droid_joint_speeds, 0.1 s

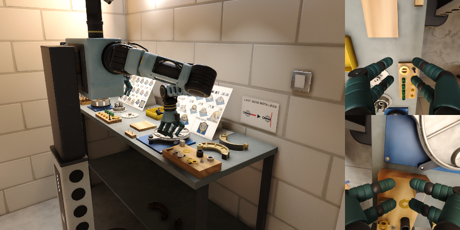R joints 72 53 -105 130 61 -79 70, 316 -166 79, 2 -6 -100, 98 21 0, 19, tips 19 -18 109, 19 18 109, -19 17 109, -19 -18 109. L joints 82 99 -89 140 -95 84 -137, 303 335 200, 0 0 -100, -100 -3 0, 32, tips 19 24 131, 19 -24 131, -19 -24 131, -19 23 131. Torso joints 814. Base. Camera -319 -1090 527, 55 79 -29, 82 -57 0

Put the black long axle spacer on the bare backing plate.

[0.10, 0.66, 0.01, -0.05, 0.06, 0.08, -0.62, 0.83, 0.000, 0.000, 0.000, 0.000, 0.000, 0.000, 0.000, 0.000, 0.000, 0.000, 0.000, 0.000, 0.00, 0.00, 0.00, 0.00, 0.00, 0.00, 0.00, 0.72, 0.000, 0.000, 0.000, 0.000, 0.000, 0.000, 0.000, 0.000, 0.000, 0.000, 0.000, 0.000, 0.000, 0.000, 0.000, 0.00]
